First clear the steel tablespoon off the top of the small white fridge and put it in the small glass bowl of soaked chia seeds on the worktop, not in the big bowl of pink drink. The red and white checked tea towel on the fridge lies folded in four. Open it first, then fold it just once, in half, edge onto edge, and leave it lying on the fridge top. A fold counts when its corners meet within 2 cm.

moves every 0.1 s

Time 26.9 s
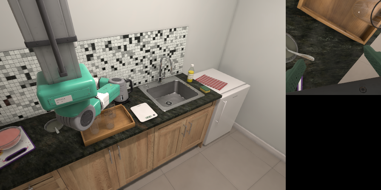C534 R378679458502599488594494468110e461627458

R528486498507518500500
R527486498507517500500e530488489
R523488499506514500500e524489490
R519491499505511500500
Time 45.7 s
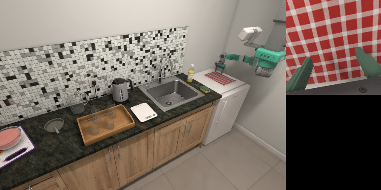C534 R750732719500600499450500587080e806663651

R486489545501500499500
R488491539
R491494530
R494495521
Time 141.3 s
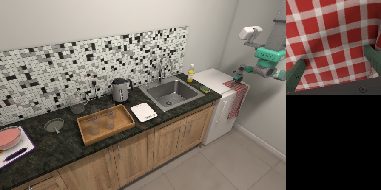C534 R783746659500600500587500549110e848682602

hold
hold
hold
hold
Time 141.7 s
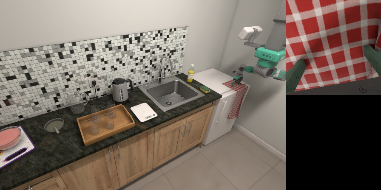C534 R783746659500600500587500549110e848682602

hold
hold
hold
hold
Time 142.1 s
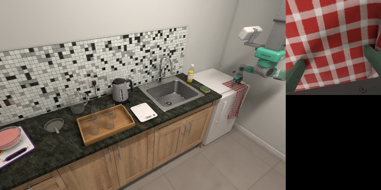C534 R783746659500600500587500549110e848682602

hold
hold
hold
hold
hold
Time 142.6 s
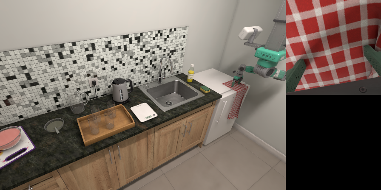C534 R783746659500600500587500549110e848682602

hold
R496503505
R488503520499499499500
R479504535
R475503542
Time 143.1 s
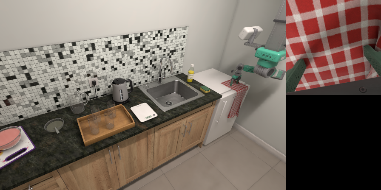C534 R779746666501600499587500549110e844683610

R475503542
R475503541
R475504542
R475504542
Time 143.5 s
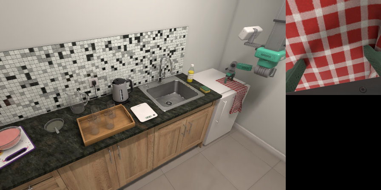C534 R769746683501600499587500549110e833684625

R475503541
R475503542
R475503542
R475504542
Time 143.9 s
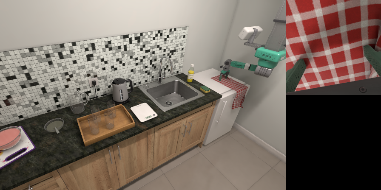C534 R760746699501600499587500549110e819683638

R475504541501499500500
R475503541
R473504536501498500500
R468504526501494501500
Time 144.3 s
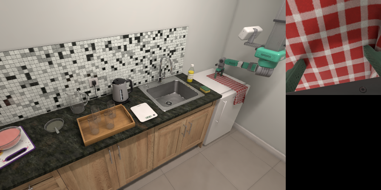C534 R750746715501600499586500551110e803680648

R463503517501491501500
R461503513501489500500
R461504513501489500500
R461504513500489501500
